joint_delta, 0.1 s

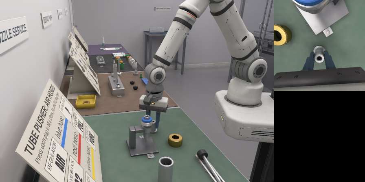R joints -27 32 118 0 29 -56, 472 206 37, 0 0 -100, 99 -13 0, 26. Torso joints 539. Base. Camera 425 1010 508, 13 -92 -37, -99 -14 0

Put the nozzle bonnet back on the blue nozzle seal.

R497469495498536504474
